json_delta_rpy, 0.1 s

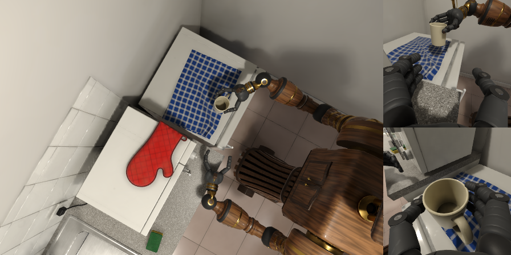R 585 -181 161, 51 77 -37, 83 -55 0, 72, tips 0 -46 145, 23 41 146, 0 43 147, -23 42 147. L 471 69 147, 25 -94 -21, -97 -26 0, 100, tips 0 60 145, 23 -58 146, 0 -58 146, -23 -58 147. Camera 616 99 1385, 4 -8 -100, -88 -48 0

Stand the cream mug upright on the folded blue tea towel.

{"right": {"position": {"x": 12.8, "y": -17.4, "z": -4.0}, "rotation": {"roll": -0.1, "pitch": -0.1, "yaw": -1.5}, "grip": 0.45}, "left": {"position": {"x": -6.6, "y": 7.4, "z": 3.6}, "rotation": {"roll": 0.1, "pitch": 0.0, "yaw": 0.2}}}
